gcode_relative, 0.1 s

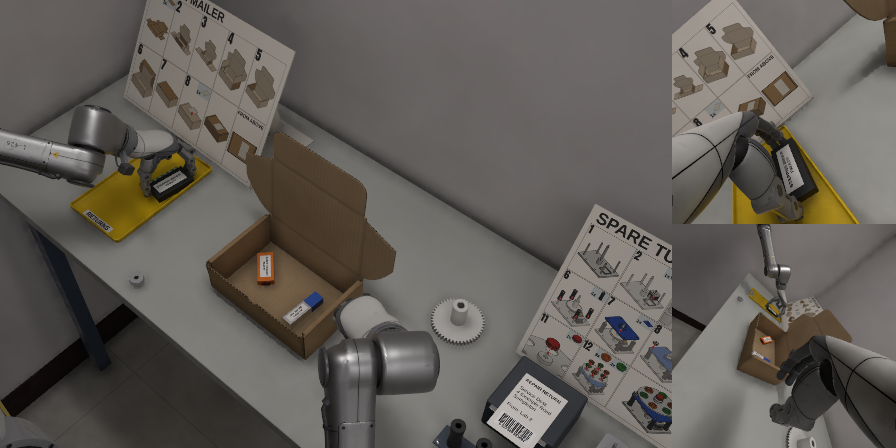R 565 -244 166, 25 8 -96, 34 93 17, 36, tips 14 25 134, 26 76 135, 7 77 135, -11 44 71. L 681 360 20, 2 0 -100, -99 14 -2, 81, tips 10 -1 134, 25 -98 135, 7 -98 135, -11 -44 66. Base. Camera 61 -630 1202, 49 42 -76, 65 -76 0

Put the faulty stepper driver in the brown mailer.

T2 G91 G1 X0.2 Y-0.1 Z3.5 A0.0 B0.0 C0.0 S65.8
T2 M100 (ring) 0.0 -0.5 -1.0
